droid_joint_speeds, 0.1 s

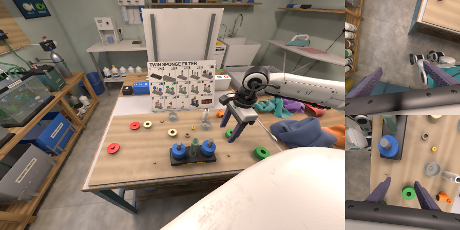R joints 110 95 -113 125 -93 88 -36, 311 -413 949, 0 1 -100, 92 -39 -1, 74. L joints 28 101 9 137 -54 106 -129, 231 335 1129, 0 0 -100, 0 -100 0, 128. Torso joints 402. Base. Head -29 44. Camera 142 -39 1375, 63 -34 -70, -48 -88 0

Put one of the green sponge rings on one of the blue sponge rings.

[0.63, 0.20, -0.71, -0.57, -0.14, -0.05, -0.71, 0.42, 0.00, 0.00, 0.01, 0.00, 0.01, 0.00, 0.00, 0.00, -0.003, 0.000, 0.000, 0.00, 0.00, 0.00]
